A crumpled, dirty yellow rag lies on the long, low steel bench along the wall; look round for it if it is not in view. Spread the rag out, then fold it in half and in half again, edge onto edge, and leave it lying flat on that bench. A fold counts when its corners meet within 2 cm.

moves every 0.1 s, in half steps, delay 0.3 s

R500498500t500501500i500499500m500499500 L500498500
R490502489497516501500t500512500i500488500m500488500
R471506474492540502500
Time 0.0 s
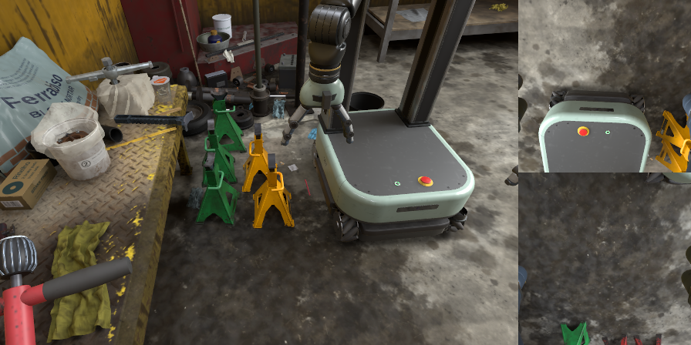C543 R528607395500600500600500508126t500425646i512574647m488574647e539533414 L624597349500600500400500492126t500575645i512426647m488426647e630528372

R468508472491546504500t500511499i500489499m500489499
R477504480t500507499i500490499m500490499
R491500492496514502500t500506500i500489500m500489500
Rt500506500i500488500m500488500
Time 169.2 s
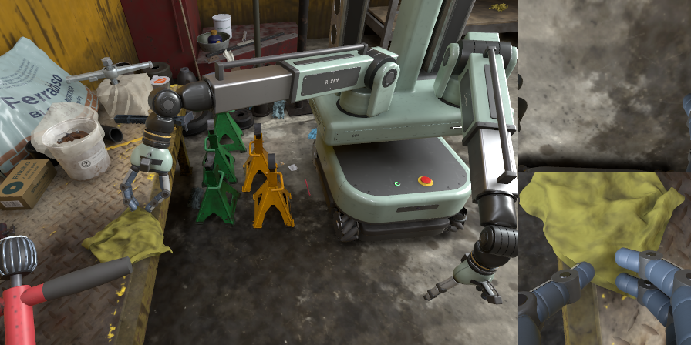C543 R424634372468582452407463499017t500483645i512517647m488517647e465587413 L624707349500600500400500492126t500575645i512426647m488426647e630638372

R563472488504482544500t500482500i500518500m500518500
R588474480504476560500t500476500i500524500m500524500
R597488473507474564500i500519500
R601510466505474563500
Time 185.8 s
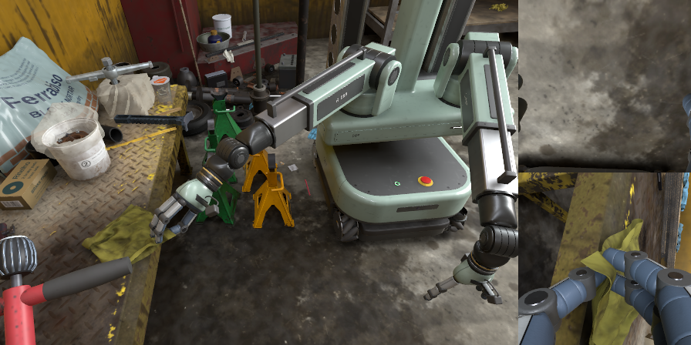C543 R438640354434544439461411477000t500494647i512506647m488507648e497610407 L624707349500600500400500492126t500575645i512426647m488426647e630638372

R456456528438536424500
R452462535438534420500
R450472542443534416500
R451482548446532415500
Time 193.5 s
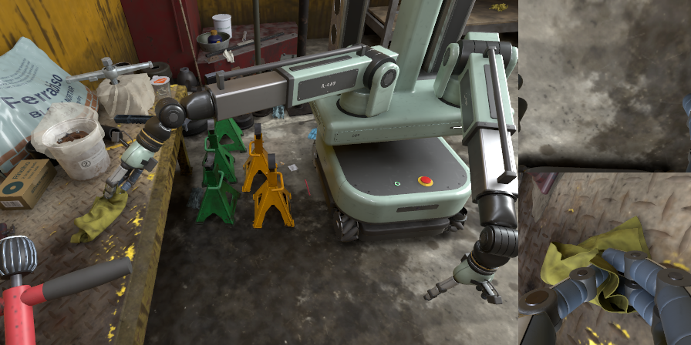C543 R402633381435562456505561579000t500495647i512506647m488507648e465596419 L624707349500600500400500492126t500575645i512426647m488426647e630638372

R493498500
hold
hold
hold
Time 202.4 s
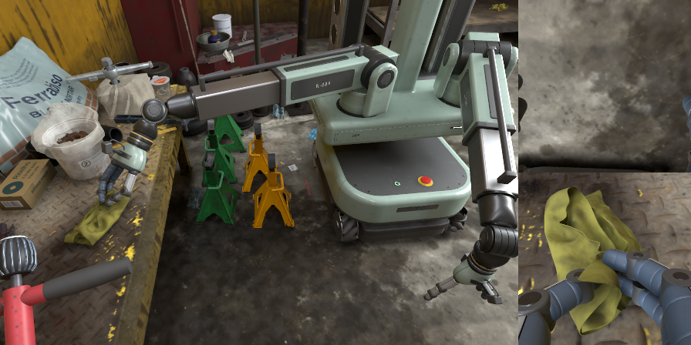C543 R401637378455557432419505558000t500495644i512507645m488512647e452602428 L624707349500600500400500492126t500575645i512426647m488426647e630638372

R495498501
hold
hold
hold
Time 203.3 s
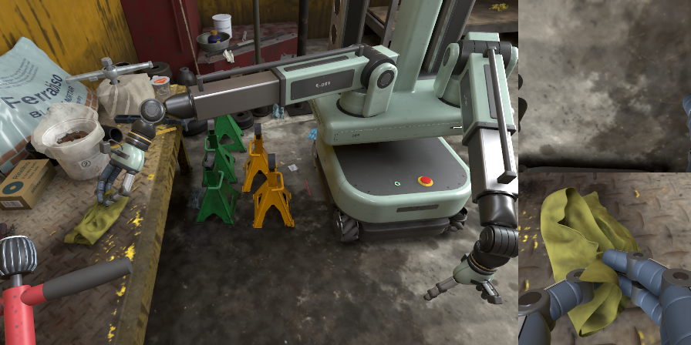C543 R400637378455557432419505558000t500495644i512507645m488512647e451602428 L624707349500600500400500492126t500575645i512426647m488426647e630638372

hold
hold
Rm500503499
hold
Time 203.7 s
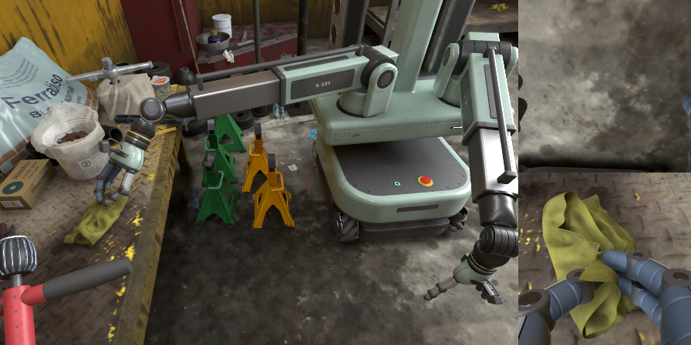C543 R400636378455557432419505558000t500495644i512507645m488512647e451601428 L624707349500600500400500492126t500575645i512426647m488426647e630638372

hold
Rm500504500
Rm500504500
Rm500504500
Rm500505500
Rm500505501
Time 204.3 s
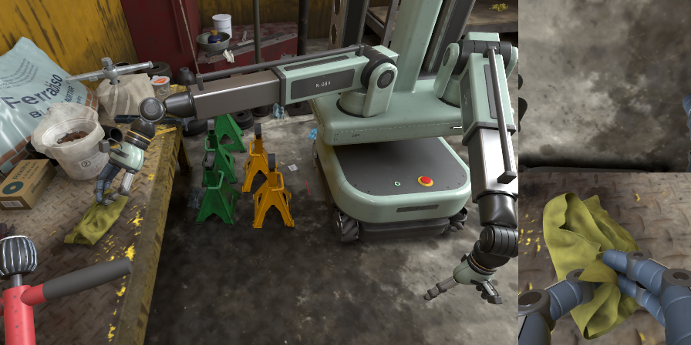C543 R400636378455557432419505558000t500495644i512507645m488515646e451601428 L624707349500600500400500492126t500575645i512426647m488426647e630638372

Rm500505501
Rm500505501
Rm500505500
Rm500505500
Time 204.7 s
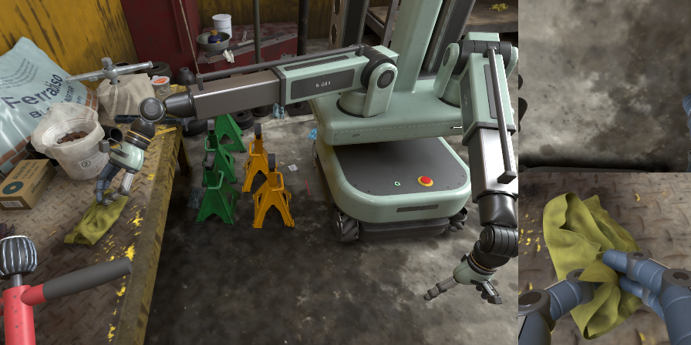C543 R400636378455557432419505558002t500495644i512507645m488521646e451601428 L624707349500600500400500492126t500575645i512426647m488426647e630638372

Rm500505500
Rm500505500
Rm500504500
R500500500
R500502500
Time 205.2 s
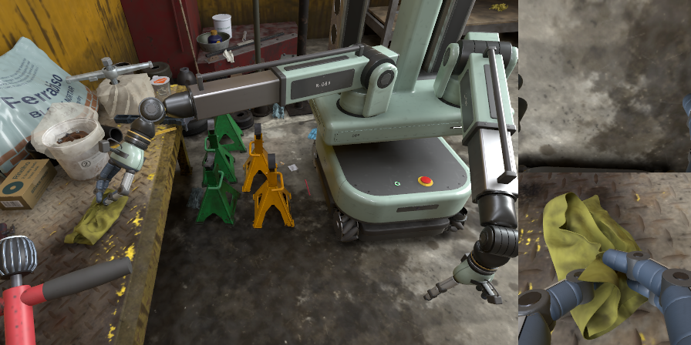C543 R400636378455557432419505558005t500495644i512507645m488527647e451601428 L624707349500600500400500492126t500575645i512426647m488426647e630638372

R500504500
hold
R500502500
hold
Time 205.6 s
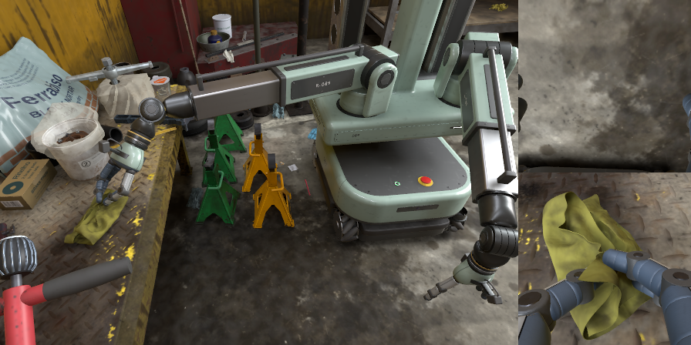C543 R400636378455557432419505558007t500495644i512507645m488531647e451601428 L624707349500600500400500492126t500575645i512426647m488426647e630638372

hold
hold
Rm500495500
Rm500497501
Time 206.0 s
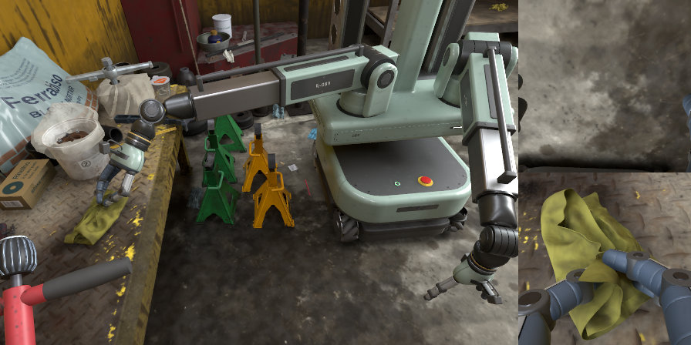C543 R400637378455557432419505558007t500495644i512507645m488531647e451602428 L624707349500600500400500492126t500575645i512426647m488426647e630638372

hold
Rm500497501
Rm500497501
hold
Rm500497501
Rm500496500
Rm500496500
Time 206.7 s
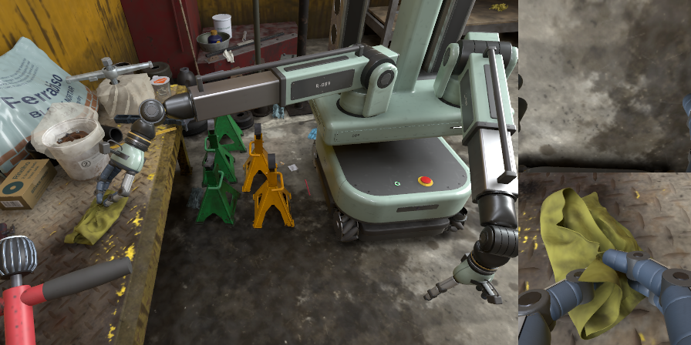C543 R400637378455557432419505558005t500495644i512507645m488526648e451602428 L624707349500600500400500492126t500575645i512426647m488426647e630638372

Rm500495500
hold
Rm500495500
Rm500495499
Rm500495499
Rm500495499
Rm500495499
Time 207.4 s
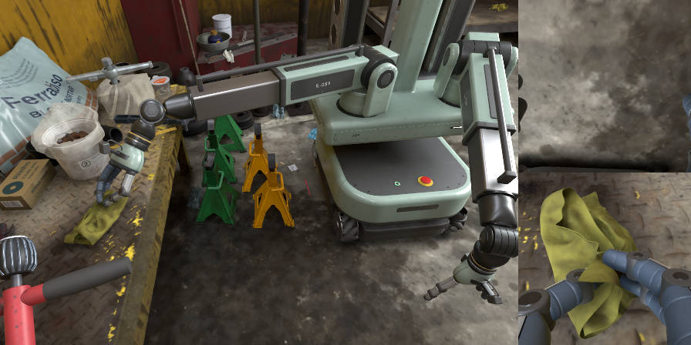C543 R400637378455557432419505558001t500495644i512507645m488520648e451602428 L624707349500600500400500492126t500575645i512426647m488426647e630638372

Rm500495499
Rm500495499
hold
hold
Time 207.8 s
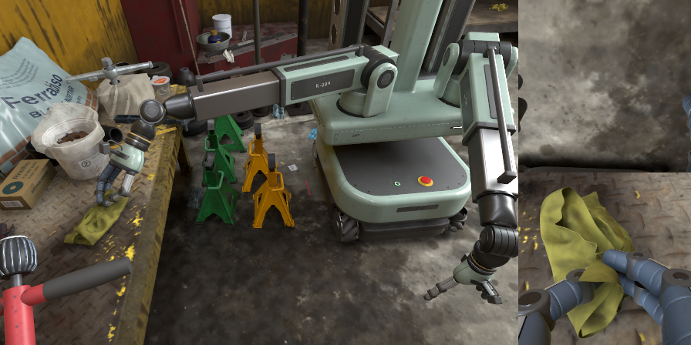C543 R400637378455557432419505558000t500495644i512507645m488514647e451602428 L624707349500600500400500492126t500575645i512426647m488426647e630638372

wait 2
R503498499508496507500
R504498498515494511500
R506498494521492515500
R506498494523492516500
R506498494525492517500
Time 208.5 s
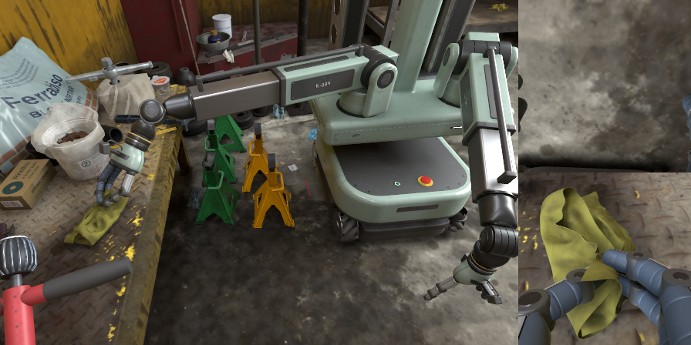C543 R400637378455558432418504557000t500495644i512507645m488510647e451602428 L624707349500600500400500492126t500575645i512426647m488426647e630638372

R505498496523494516500
R505500496523494516500
R505500496523492516500
R505500496525492517500
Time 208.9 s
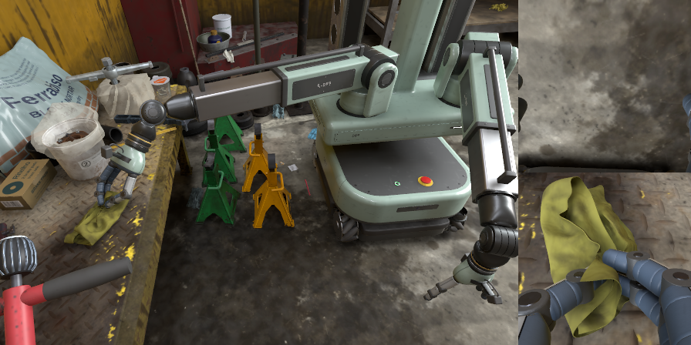C543 R400638377453562437416489553000t500495644i512507645m488510647e453600425 L624707349500600500400500492126t500575645i512426647m488426647e630638372

R505500496523492516500
hold
R501498498509498505500
R500498500
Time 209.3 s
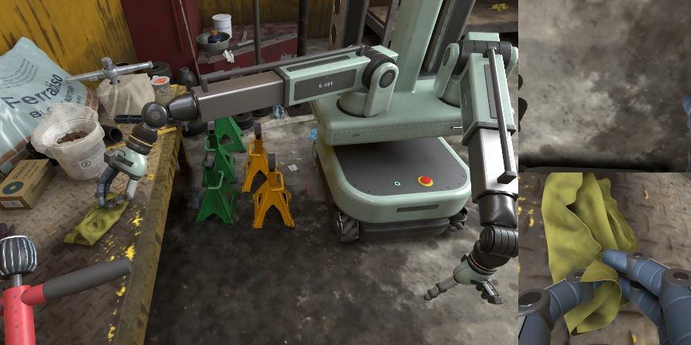C543 R401638377449565444415475547000t500495644i512507645m488510647e455599421 L624707349500600500400500492126t500575645i512426647m488426647e630638372

hold
hold
R503498499508492507500
R503498499514484513500
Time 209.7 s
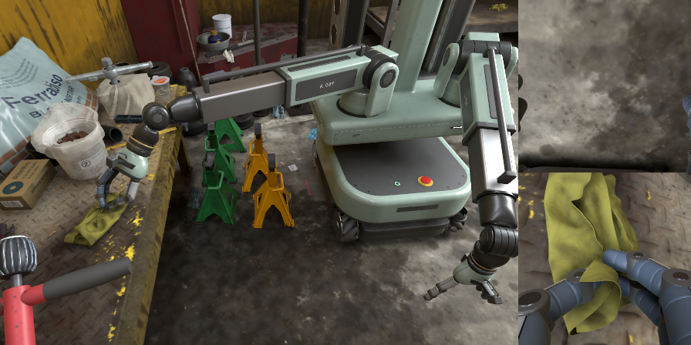C543 R401638376447567448416468543000t500495644i512507645m488510647e456598419 L624707349500600500400500492126t500575645i512426647m488426647e630638372

R502498497518476517500
R502498497518476517500
R501498498513482514500
hold
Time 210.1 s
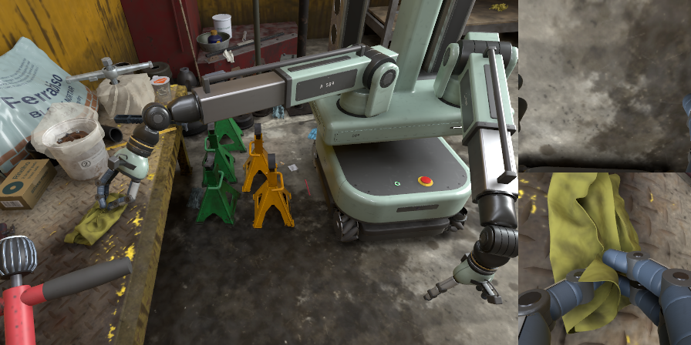C543 R401639376447567448415462537000t500495644i512507645m488510647e456598419 L624707349500600500400500492126t500575645i512426647m488426647e630638372

hold
hold
hold
Rt500499500i500503500m500503499
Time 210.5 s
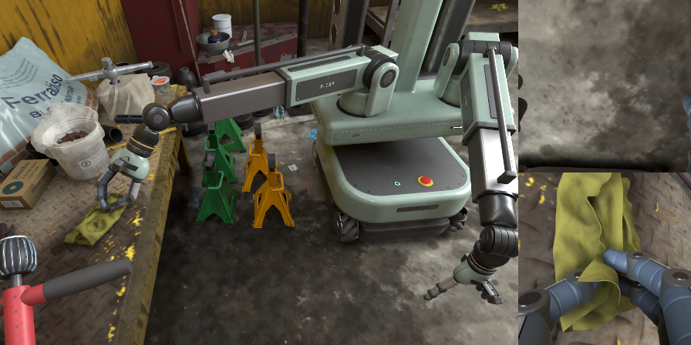C543 R401639376447567447415454526000t500495644i512507645m488510647e456598418 L624707349500600500400500492126t500575645i512426647m488426647e630638372

hold
Ri500507502m500504500
Ri500507502m500505501
Ri500507502m500506501
Ri500507502m500506501
Ri500507502m500505501
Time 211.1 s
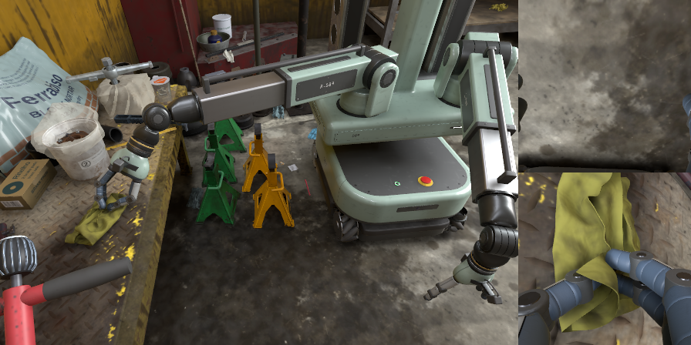C543 R401639376447567447415454526000t500494643i512510646m488513646e456598419 L624707349500600500400500492126t500575645i512426647m488426647e630638372

Ri500507502m500505501
Ri500507502m500505501
Ri500507501m500505500
Ri500507501m500505500
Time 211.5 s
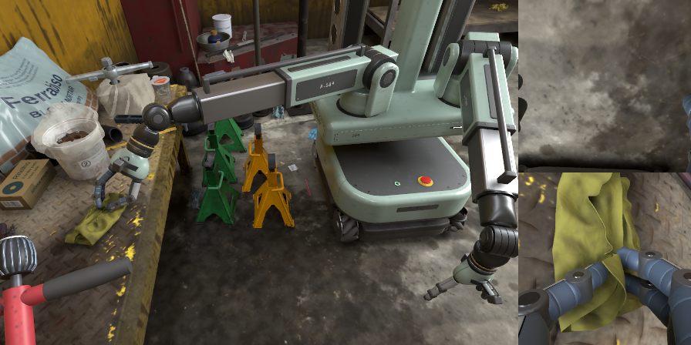C543 R401639376447567447415454526007t500494643i512518648m488519647e456598419 L624707349500600500400500492126t500575645i512426647m488426647e630638372

Ri500507501m500505500
Ri500507501m500505500
Ri500507500m500505500
Ri500507500m500505500
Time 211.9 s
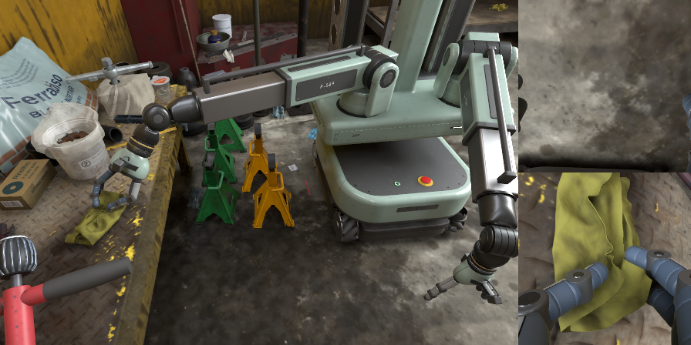C543 R401639376447567447415454526014t500494643i512526650m488524648e456598419 L624707349500600500400500492126t500575645i512426647m488426647e630638372

Ri500507500m500505500
R500498500498504496500i500507500m500505500
R500498500494508494500i500507500m500505500
R500498500493510491500i500507500m500505500
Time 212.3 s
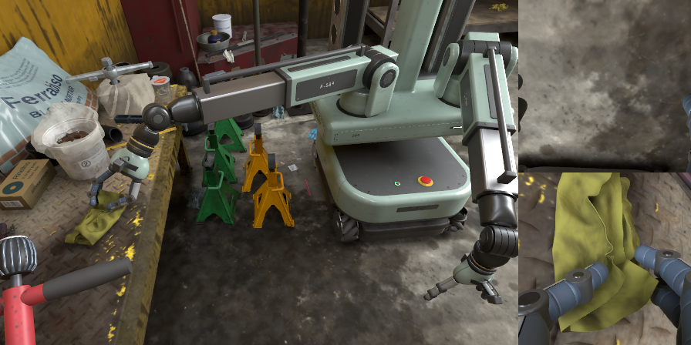C543 R401639376447567447415454526021t500494643i512534651m488530648e456598419 L624707349500600500400500492126t500575645i512426647m488426647e630638372

R502498501492512490500i500507500m500505500
R502498501492512490500i500507500m500505500
R502498501491512492500i500507499m500505499
R499498502491512492500i500507499m500505499
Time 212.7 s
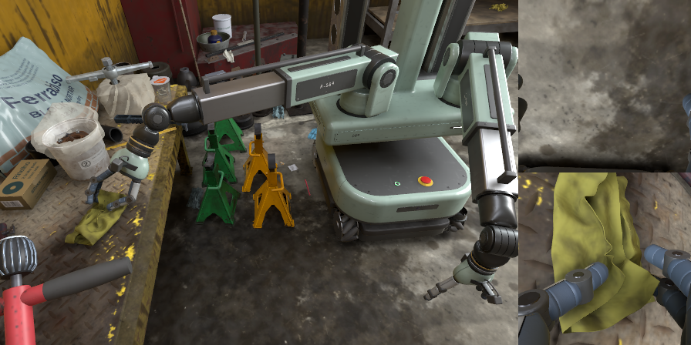C543 R401639376447567448415457530027t500494643i512542651m488535648e456598418 L624707349500600500400500492126t500575645i512426647m488426647e630638372

R499498502489512491500i500507499m500505499
R499498502490512489500i500507499m500505499
R502498501490512489500i500507499
R502498501492512490500i500507499m500502500
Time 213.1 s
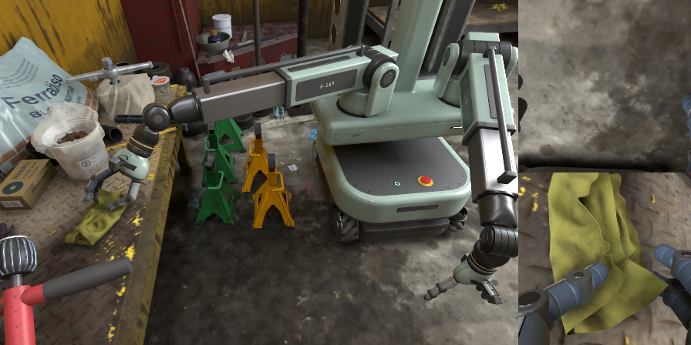C543 R401639376447567448415463538034t500494643i512550650m488541647e456598419 L624707349500600500400500492126t500575645i512426647m488426647e630638372

R499496502491512492500i500507498
R499498502491512492500i500507498
R499498502491512492500i500507498
hold
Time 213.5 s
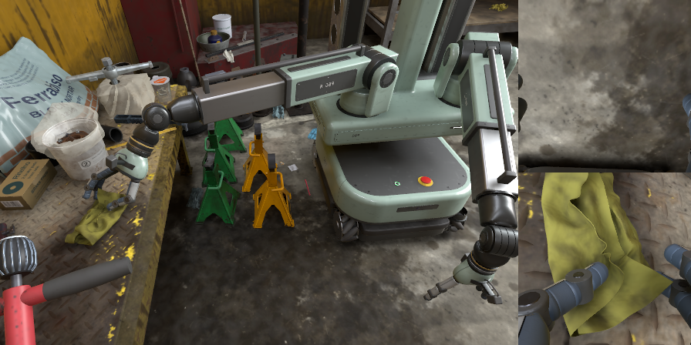C543 R401639376448567448416470546040t500494643i512558649m488546646e456598419 L624707349500600500400500492126t500575645i512426647m488426647e630638372

R502496501498504496500
Ri500502500
Ri500502500
R501498498
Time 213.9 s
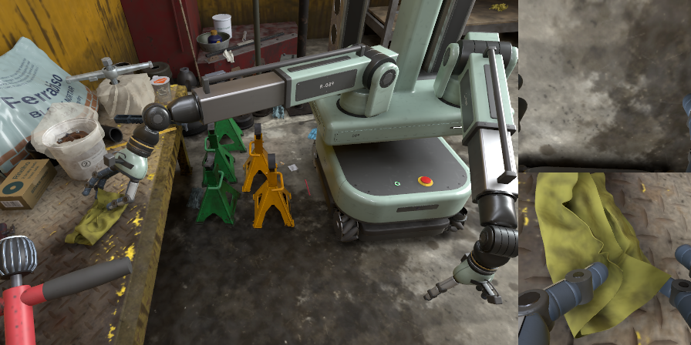C543 R401639377447567448418476553045t500494643i512566647m488546647e456599419 L624707349500600500400500492126t500575645i512426647m488426647e630638372

Ri500502500
Ri500502500
hold
Rt500498501i500501500m500507500
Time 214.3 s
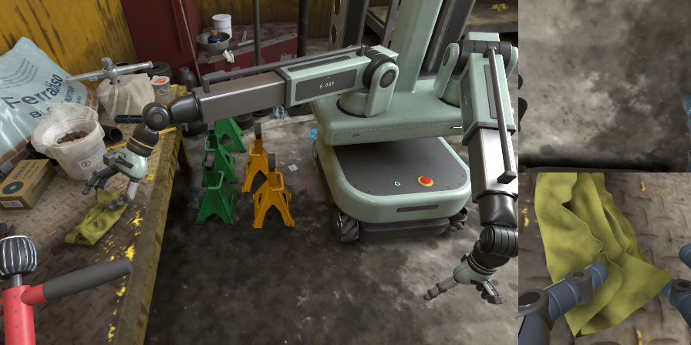C543 R401639377447567448418477553046t500494643i512568647m488546647e456598419 L624707349500600500400500492126t500575645i512426647m488426647e630638372

Rm500506500
Rm500506500
Rt500499501m500504500
Rm500503500
Rm500503500
